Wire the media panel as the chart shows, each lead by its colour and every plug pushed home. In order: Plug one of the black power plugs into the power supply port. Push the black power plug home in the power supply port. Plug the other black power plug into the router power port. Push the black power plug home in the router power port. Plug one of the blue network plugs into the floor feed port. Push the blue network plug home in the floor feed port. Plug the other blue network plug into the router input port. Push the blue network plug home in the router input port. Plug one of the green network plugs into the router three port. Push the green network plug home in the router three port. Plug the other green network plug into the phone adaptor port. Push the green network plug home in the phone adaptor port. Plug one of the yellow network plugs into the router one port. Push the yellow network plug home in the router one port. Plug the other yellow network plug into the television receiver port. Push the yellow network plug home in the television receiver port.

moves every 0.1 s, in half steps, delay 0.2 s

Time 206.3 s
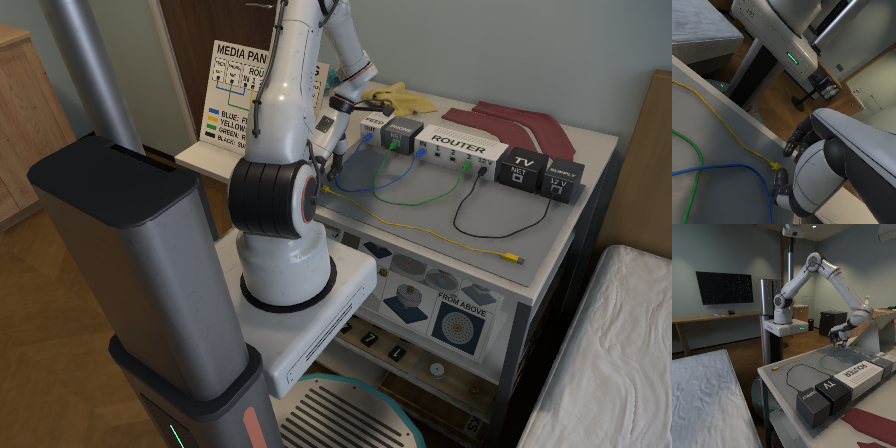C540 R476689515486599504439495421010t524544655i525589657m509561605r486557594l470555585e481555470

R500518500
R500520497
R501518496
R501510496
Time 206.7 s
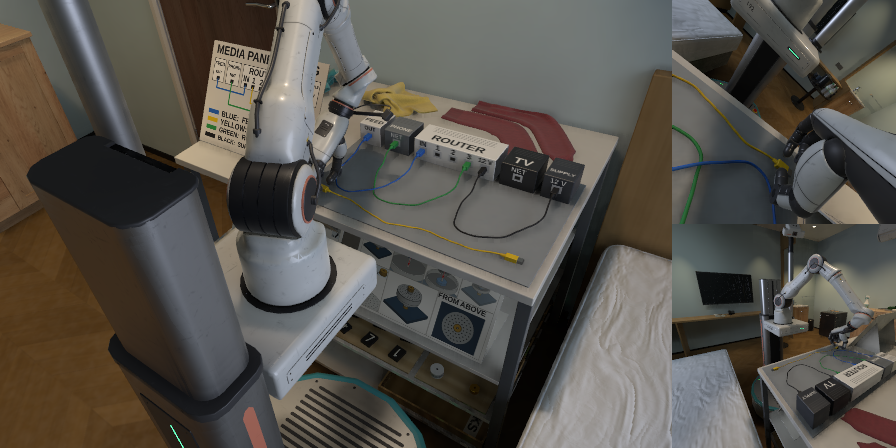C540 R475693515486599503438494422010t524544655i525589657m509561605r486557594l470555585e482558472

hold
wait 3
Rt500504500i500495500
hold
hold
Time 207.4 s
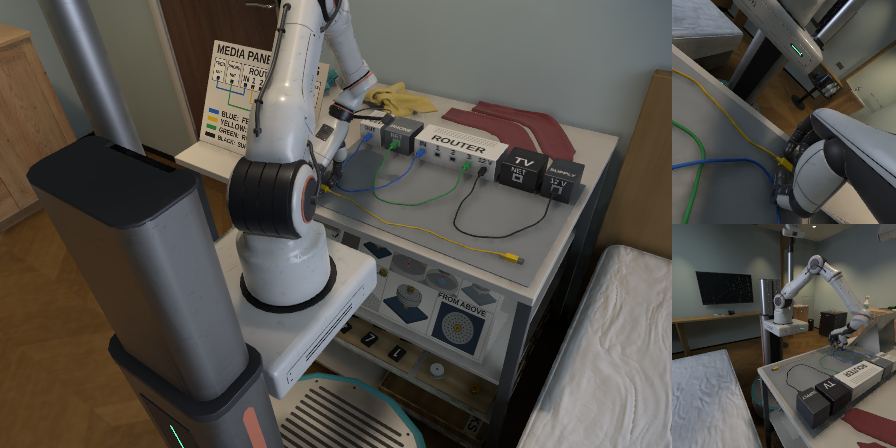C540 R475694515487599504438495422008t524545654i525588656m509561605r486557594l470555585e482559472

Rt500502501i500496501
hold
Rt500502501i500496501
R500504497t500503500i500496500
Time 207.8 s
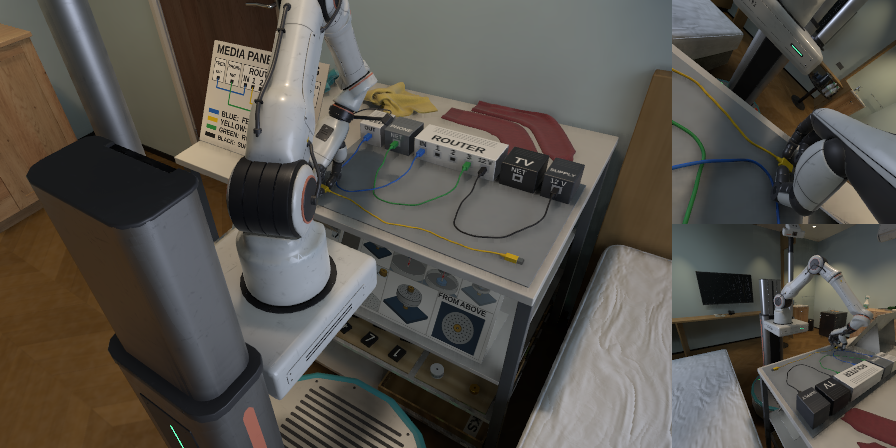C540 R475694515487599504438495422002t524549654i525583656m509561605r486557594l470555585e482559472

Rt501500500i500499500
Rt501503499i501497499m500500497r500500497l501501497
Rm500499495r500500496l501501496
Rt501503499r500500496
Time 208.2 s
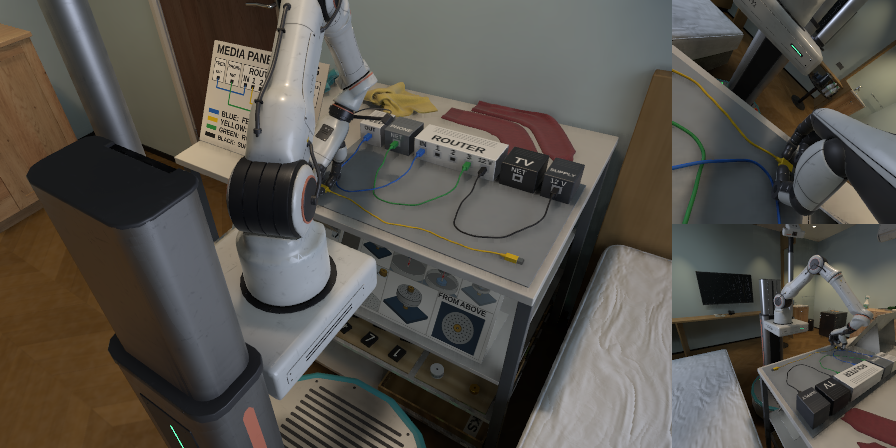C540 R475694515487599504438495422001t524550654i526582656m509561605r486557594l470555585e482559472

Ri500497499m500500495r500500496l501501496
Rm500500495r500500496
Rm500500496r500500496l500501497
Rm500500496r500501496l500501497
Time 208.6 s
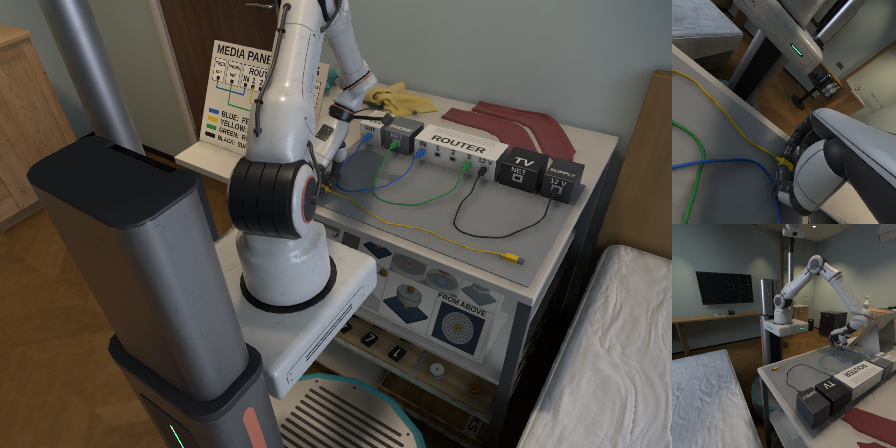C540 R475694515487599504438495422000t524550654i526581655m509561598r486557588l470557579e482559472

hold
Rm500501497r499501497l500501497
hold
Rm500502498r499502498
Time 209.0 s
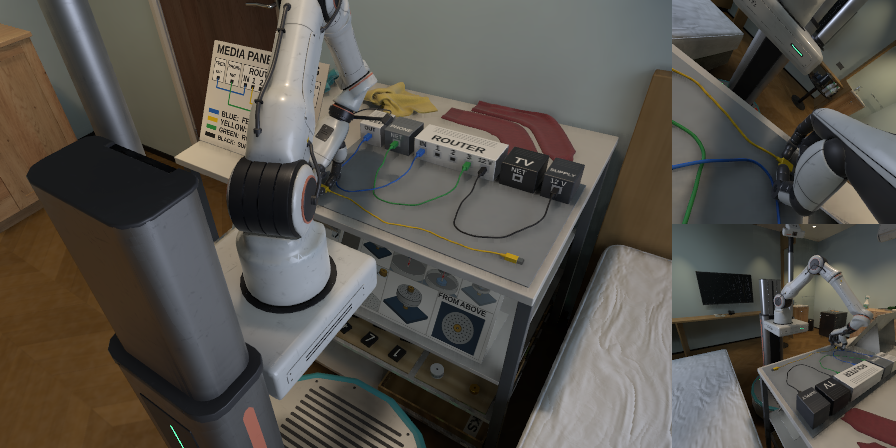C540 R475694515487599504438495422000t524550654i526581655m509561593r486558584l470558576e482559472

R500500497
R500494497
R498488496
R498482496
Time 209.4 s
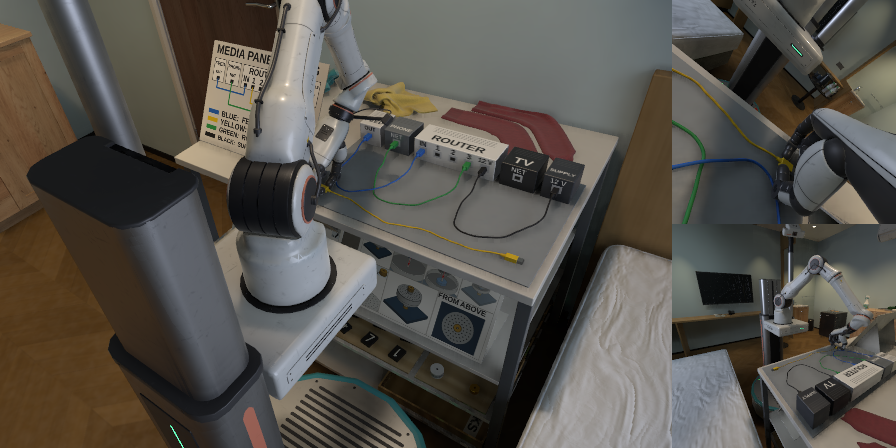C540 R475694515487599504438495422001t524550654i526582656m509563591r486560582l469559574e482558472

R498478496t500502500i500498500m500500501r500500501l500500501
R500478497m500499503r500500502l501499502
R501480499m500499504r500499503l501499503
R501480499
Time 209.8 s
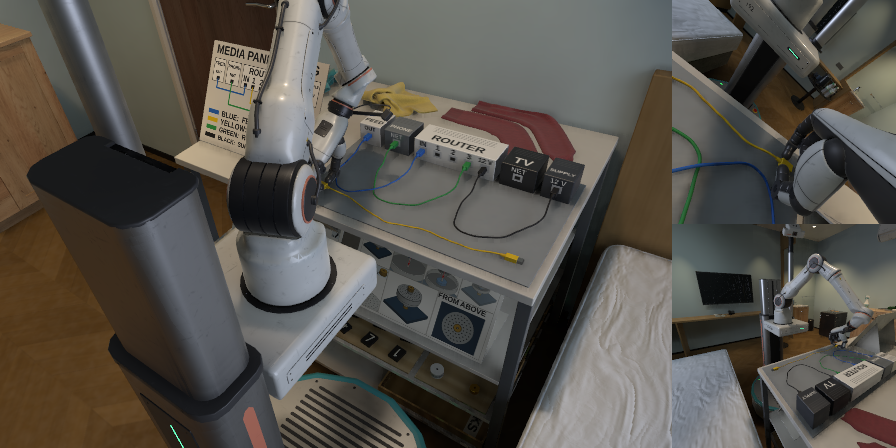C540 R475690515487599504438495422001t524550655i526582657m509563592r486560583l469558575e481556470

R501482499m500500502
R500488497
R500492497
hold
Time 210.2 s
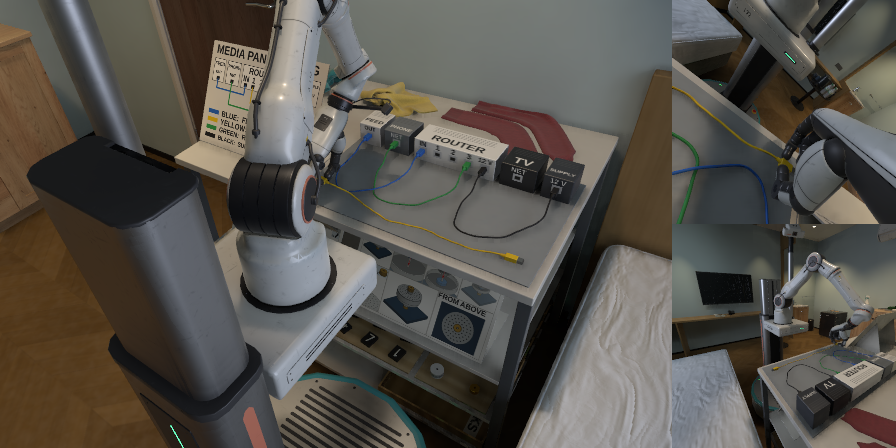C540 R475687515487599504438495422001t524550655i526582657m509562595r486559585l470557577e481554469

R501498499
hold
hold
R509490505500506500500
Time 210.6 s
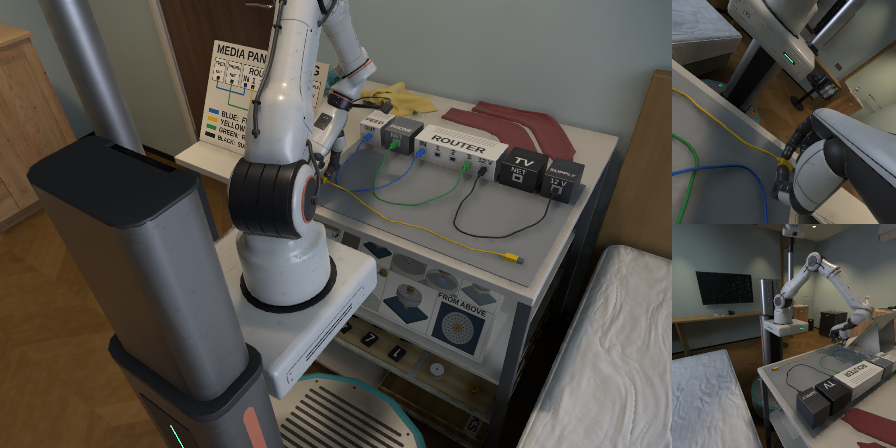C540 R475687515486599504438494422001t524550655i526582657m509562596r486559585l470557577e481554469

R518482516500510500500t501503498i501496498
R528474525500516500500m500501498r500501498l500500499
R534470531500520500500t501504498m500501497r500501497l500501498
R543466530499522501500m500501496r500501497l500501497
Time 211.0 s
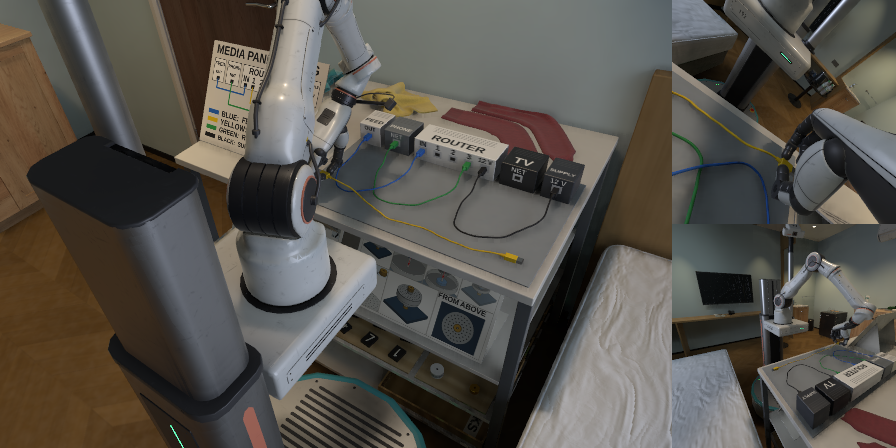C540 R478683519487599505432494427001t524550654i526581656m509562595r486559585l469557577e483555469

R548466530500526503500i501496498r500501497
R552470528501528501500t501505498i501495498m500500497l500501498
R552476526500526500500t501506497i501494497r500501498
R549484520500526500500t501507497i501493497
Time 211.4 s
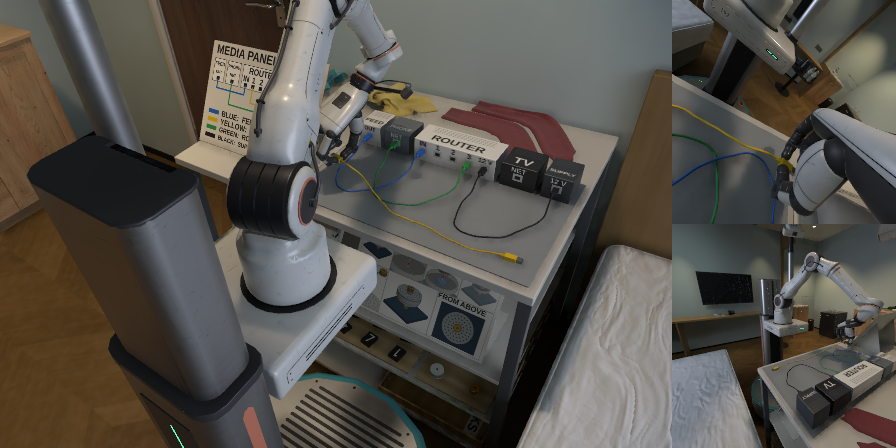C540 R488676526487599506420493441001t524550654i526581656m509563591r486560581l469559573e489556467

R548490519500528500500t501508497m500501499
R547494513500530500500i501492497
R547498510500532500500t501509496i501492496
R550498505501534499500
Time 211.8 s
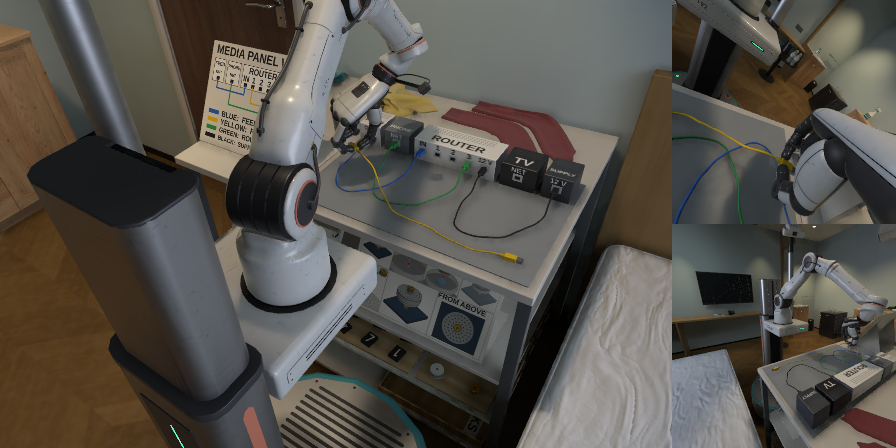C540 R499674531488599508409492459001t524550654i526580656m509564589r486561580l469559573e495558466

R554498503501534499500
R554496500503532500500
R552496499503532500500
R549494496501532499500
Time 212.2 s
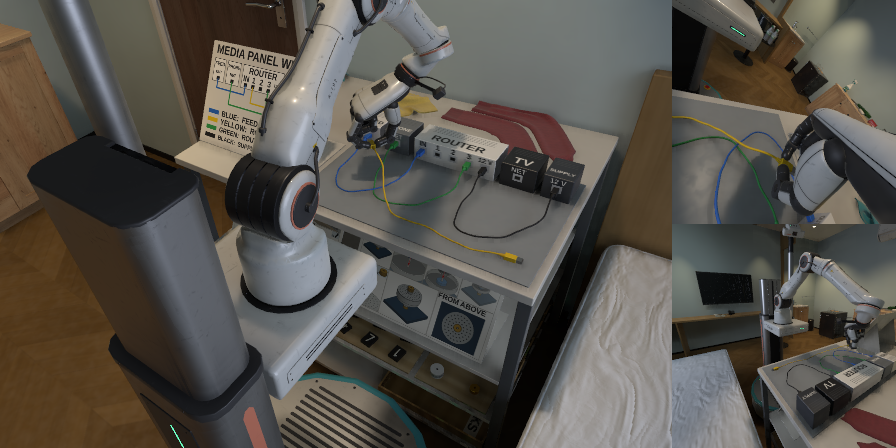C540 R510674533490599511402492484001t524550654i526580656m509564589r486561580l469559573e501558463

R548496492501534499500
R548500489501534499500
R548502489501532499500
R547506486501532499500
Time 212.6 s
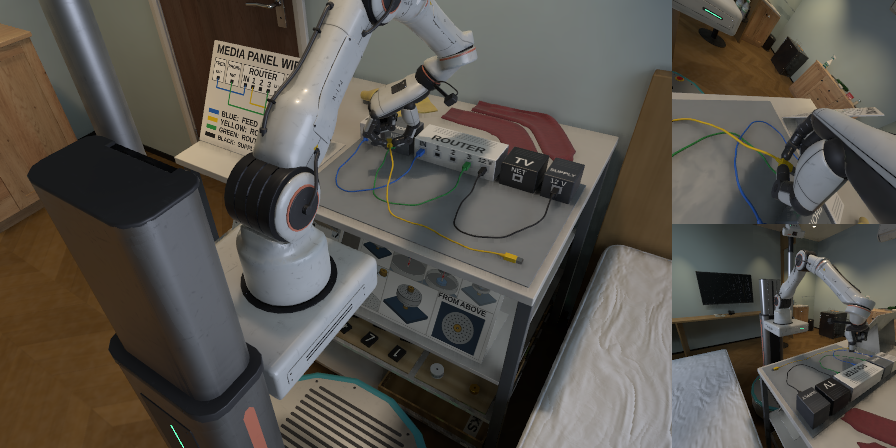C540 R521674532494599513401492509001t524550654i526580656m509564589r486561580l469559573e506556458

R548512479501532499500
R547520475501532499500
R545524474500532500500
R541526478500532500500
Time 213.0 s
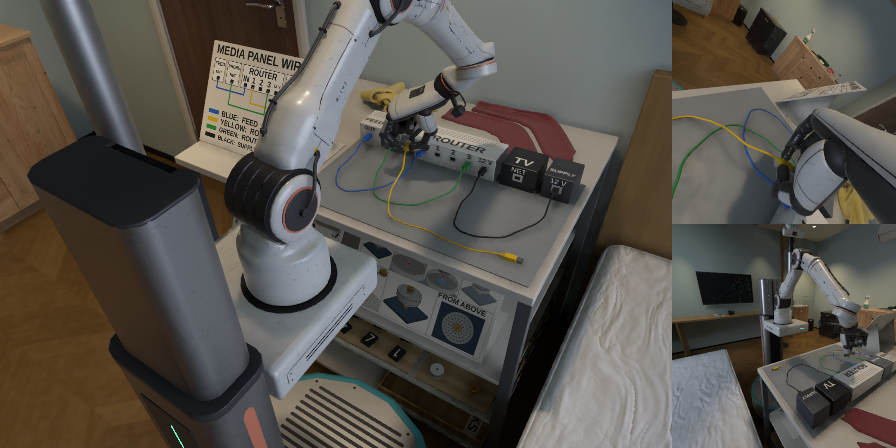C540 R533678528497599514407492536001t524550654i526580656m509564589r486561580l469559573e510554453

R539528487500532497500
R534526498500522497500
R530524511501512499500
R526520516t502508497i501493497r499501499l501500499
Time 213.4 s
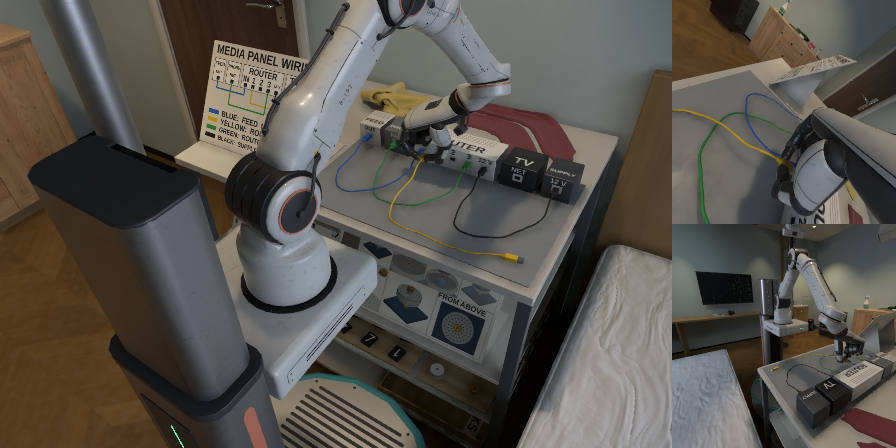C540 R541684526500599514416492554001t524550654i526580656m509564589r486561580l469559573e513555450

R521514513t502505498i501496498
R510506507t501504499i500497499
Rl500500501
Rm500499501
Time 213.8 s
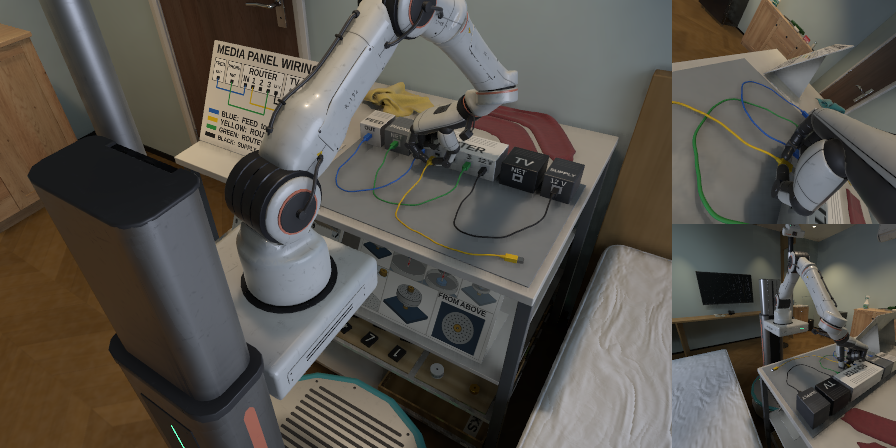C540 R545687529500599514417492555001t525550654i526581656m509564589r485561579l469559572e516560452

R499496499i501496498r500500501
hold
hold
hold
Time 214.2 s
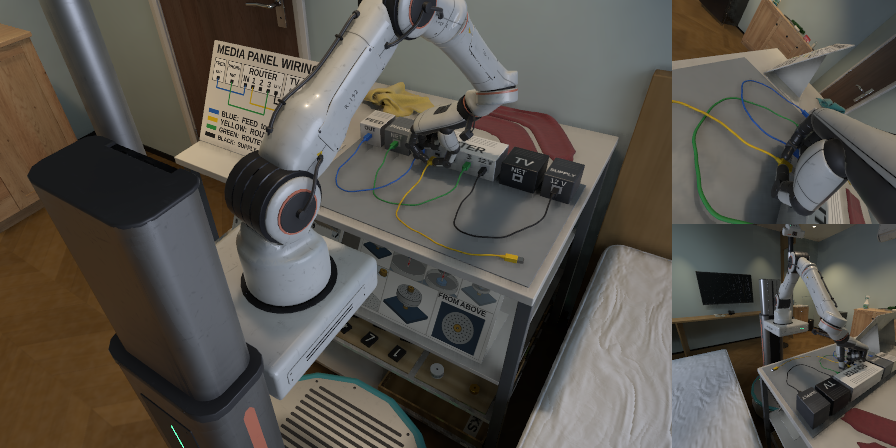C540 R545687529501599515417493555001t524550655i526581657m509563590r485561580l468559573e516560452

R501500501
R503500506
R503500508
R502500507
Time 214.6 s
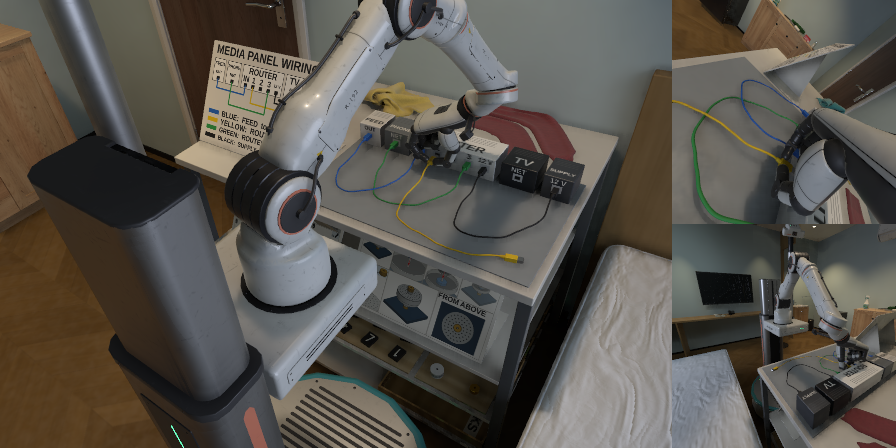C540 R545687530501599515417493555001t524550655i526581657m509563590r485561580l468559573e517560453

R502500504
hold
Rt501505498i500495498l501500500
Rt501506497r500500499
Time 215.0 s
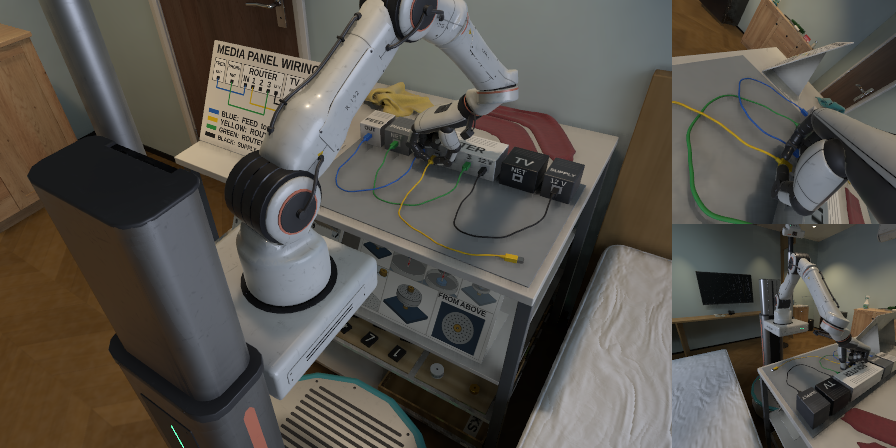C540 R546687531501599515417493555001t524550655i526581656m509563590r485561580l468559573e517561453

Rt501507497i501494497
Rt501508497i501493497m500501499
Rt502509496i502492496
Rl501500499
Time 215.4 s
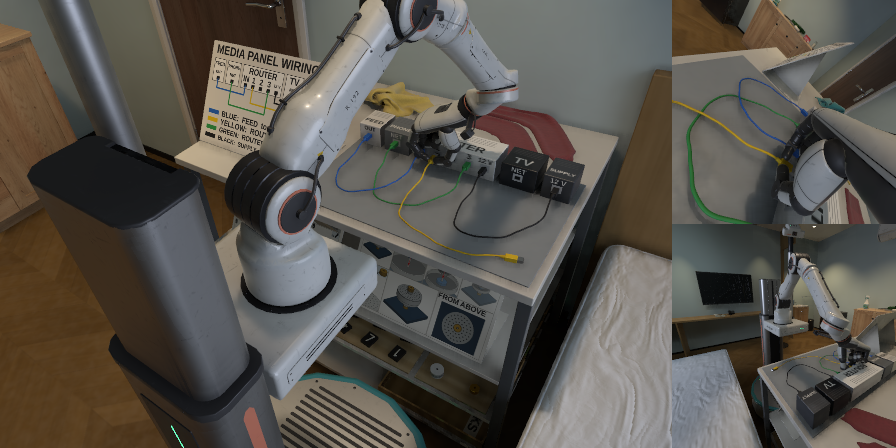C540 R546687531501599515416492554000t524550654i526581656m509564590r486561580l469559573e517561453

hold
R498500496503500503500t501506498i500494498
R500500494506500508500t501504499i500497499
R501500496508500510500i500496498
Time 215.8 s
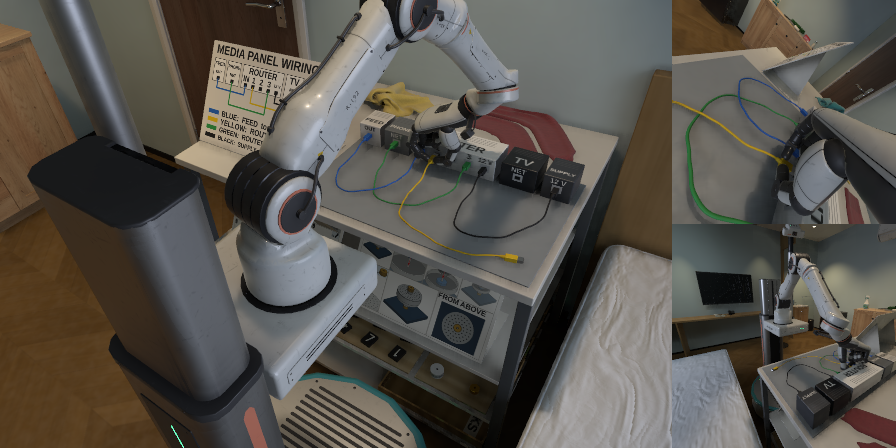C540 R546687531499599516417490554001t525550655i526581657m509564589r486561580l469559572e517561453

R501498499506500508500l500500501
Rm500499501
Ri501496498
R500498500
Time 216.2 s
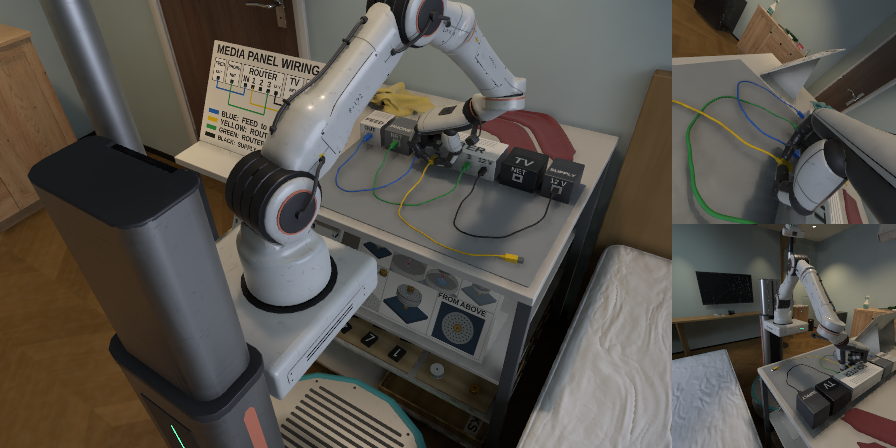C540 R546687531495598519417485554001t525550655i526581657m509564589r486561580l468559573e520563453

hold
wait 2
R500498500
R501496501
R501496501
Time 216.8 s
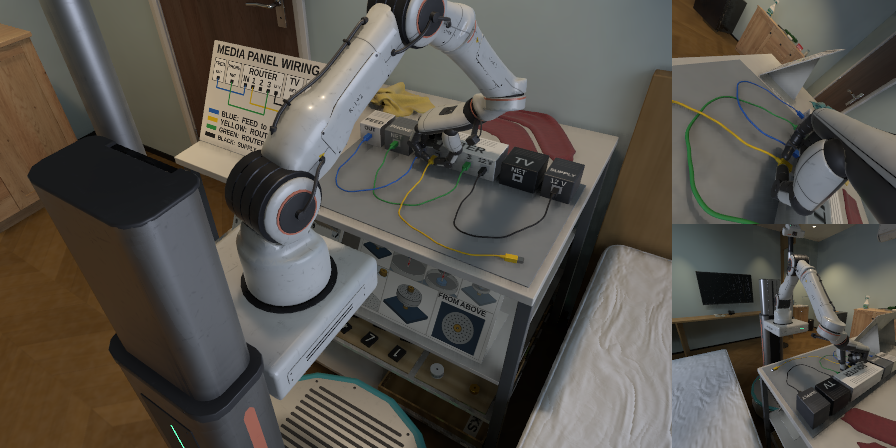C540 R546687531495598519417485554001t525550655i526581657m509563590r486561580l468559573e520564453

R501498501
R503498503
R503498503
Rt500505498
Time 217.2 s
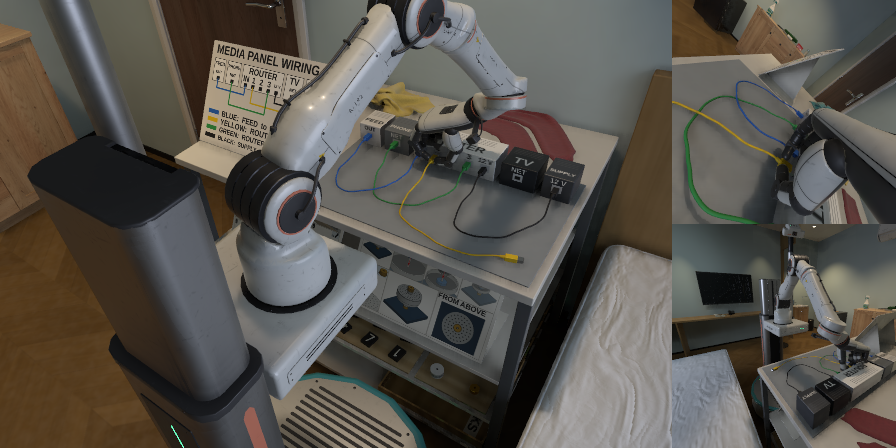C540 R546687532494598519417485554001t525550655i526581657m509563590r486561580l468559573e520564453

Rt500506497i501494497l501500500
Rt500507497
Rt500508497i501493497m500501499
Ri501492496
Rt500509496
hold
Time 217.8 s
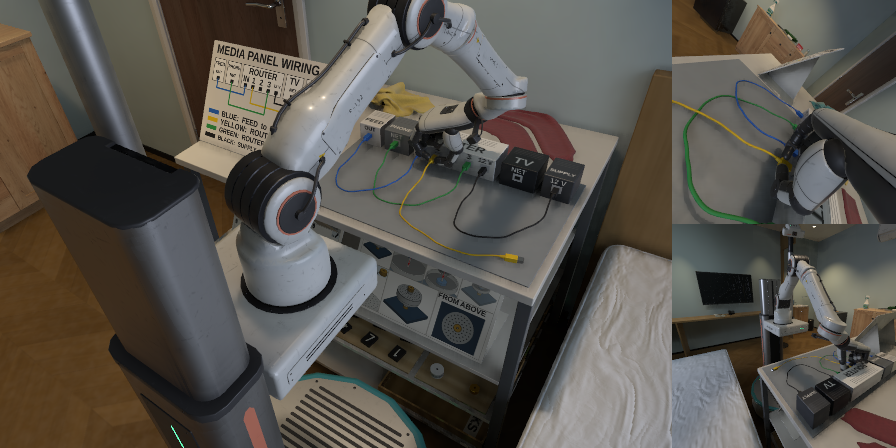C540 R547687532495598519417485554001t526550655i526581656m509564589r486561580l469560572e520564453

hold
R503496503499500499500
R502496504497500497500
R503496506498500496500
R505498507
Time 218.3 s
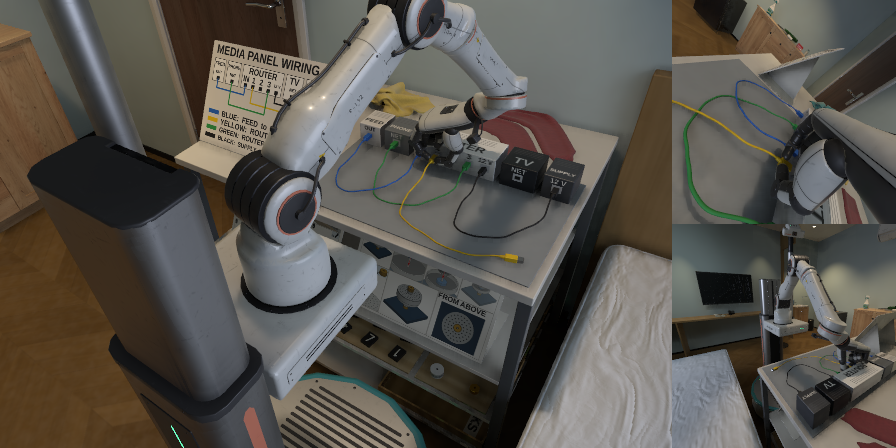C540 R547687532495598518417486554001t526550654i526580656m509564589r486561580l469560572e519564453

hold
R503498506
hold
hold
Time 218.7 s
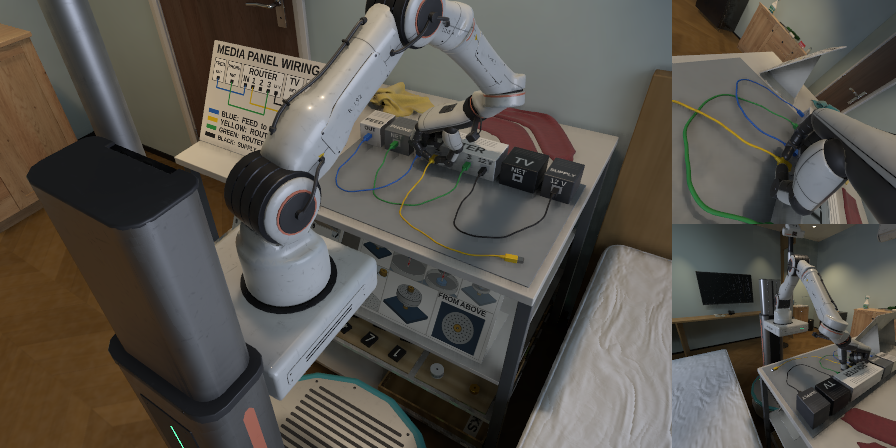C540 R547687532496598518417487554001t526550654i526580656m509564589r486561580l469560572e519564453

hold
R500498503497502497500
R499498501495502493500
R499498504495500493500
R499498504495500493500
R502498504
hold
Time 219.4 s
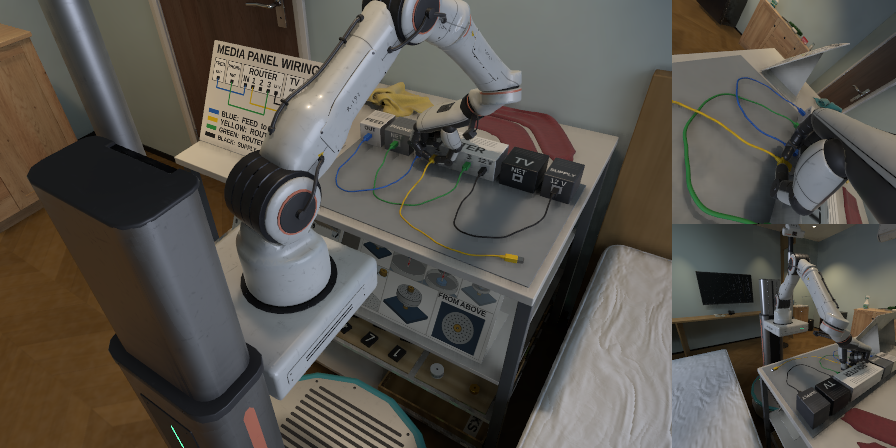C540 R547687532501599515417492555001t526550654i526580656m509564589r486561580l469559572e517562454

hold
hold
hold
R501500501503500497500t498509496
R501500501507500495500
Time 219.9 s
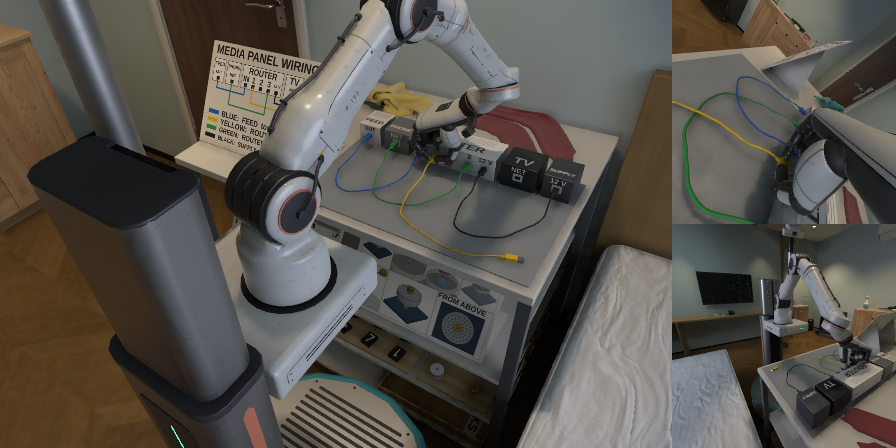C540 R547687532501599515417493555001t526550654i526580656m509564589r486561580l469559572e517562454

R502498504510500492500
R503498506512500489500
R503498506515500489500
R502498504518500489500
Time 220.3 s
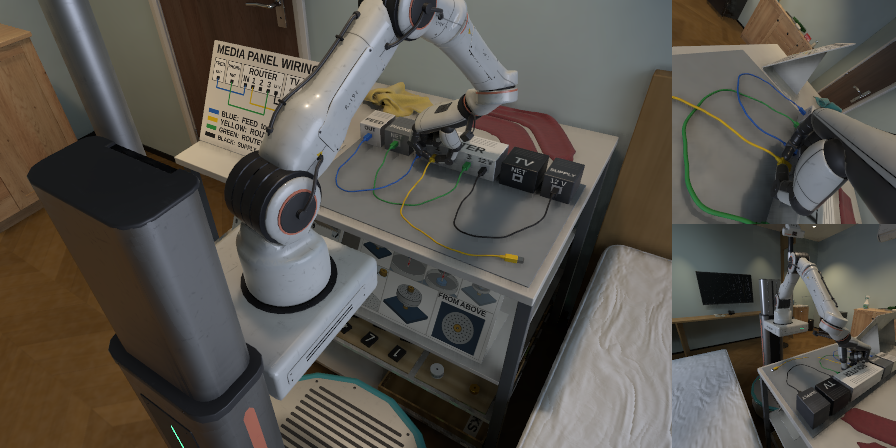C540 R547687533507597523416493554001t525550654i526580656m509564589r486561580l469560572e516559452

R504498504517500491500
R504496504515500492500
R503498506510500495500
R502498504
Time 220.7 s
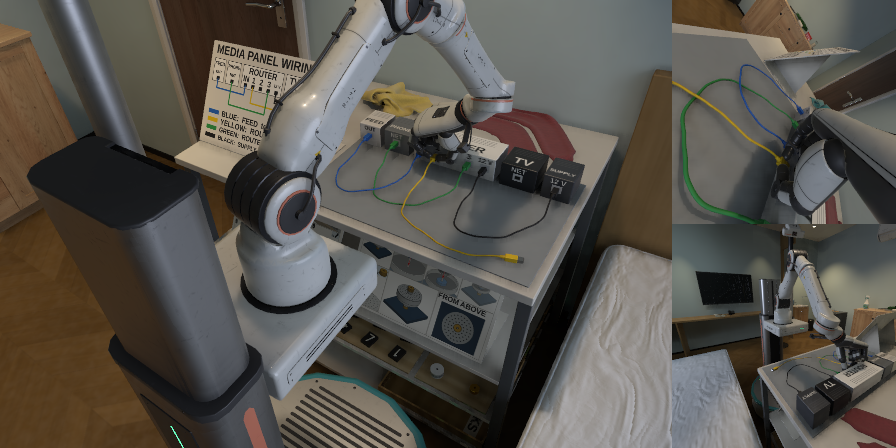C540 R548687534512594533416492553001t525550654i526580656m509564589r486561580l469559572e515556450

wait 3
R499496501t500504498i501496498
R499496499t499500500i500499500
R499496499501500501500t500499500i500501500
R499494499504502504500t500499500i500502500
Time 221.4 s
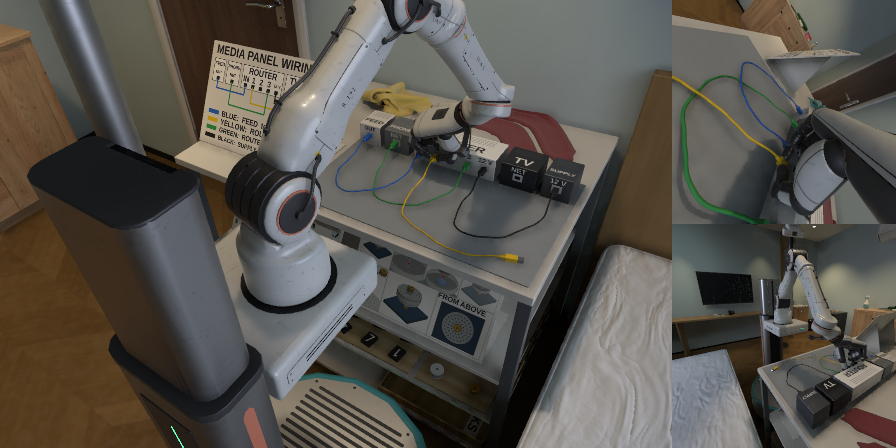C540 R548687534513593535416492553002t524549654i526580656m509564589r486561580l469559572e515556449

R497496494506502508500t501498500i500502500
R495498490509502511500t500498500i499503500
R494502486509504514500
R492504488509504514500i500503500m500498507r500497504l501497504
